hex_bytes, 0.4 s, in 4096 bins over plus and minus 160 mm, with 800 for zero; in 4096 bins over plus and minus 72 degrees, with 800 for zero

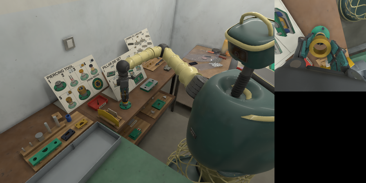R -90 751 888, 0 100 0, 21 0 -98, 55. Base. Camera 866, 0 63 78, 100 0 0

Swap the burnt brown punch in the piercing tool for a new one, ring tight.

8228008DC7FD80168199C800800800
